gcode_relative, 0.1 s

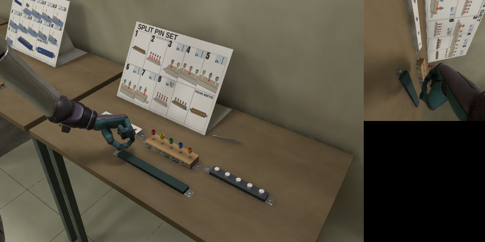R 525 233 55, 20 -74 -64, 97 26 0, 0, tips 18 40 106, 19 51 108, 7 45 65, -10 41 58, -21 41 53. Base. Camera 181 -442 725, 50 62 -61, 78 -63 0

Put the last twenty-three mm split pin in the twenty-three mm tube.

G91 G1 X15.9 Y-11.2 Z4.1
M100 (ring) 0.3 0.9 -0.8
